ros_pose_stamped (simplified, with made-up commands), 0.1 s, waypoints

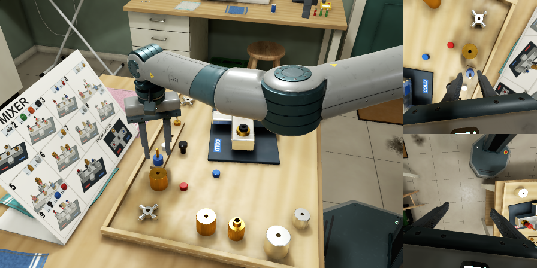R 476 -214 264, 0 0 -100, 0 100 0, 128. L 702 478 69, 0 0 -100, 78 63 0, 44. Base. Camera 300 1063 687, 33 -71 -63, -91 -42 0
right_pose: {position: {x: 0.4762, y: -0.2142, z: 0.2642}, orientation: {x: 0.000, y: -1.000, z: 0.000, w: 0.001}}
right_gripper: {position: 0.1280}
left_pose: {position: {x: 0.7021, y: 0.4775, z: 0.0687}, orientation: {x: 0.430, y: 0.903, z: -0.002, w: 0.000}}
left_gripper: {position: 0.0445}
base: {forward: 0.0000, left: 0.0000, turn_left: 0.000}

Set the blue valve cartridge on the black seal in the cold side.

right_pose: {position: {x: 0.4761, y: -0.2150, z: 0.2640}, orientation: {x: 0.000, y: -1.000, z: 0.000, w: 0.001}}
left_pose: {position: {x: 0.7019, y: 0.4771, z: 0.0641}, orientation: {x: 0.431, y: 0.902, z: -0.001, w: -0.002}}
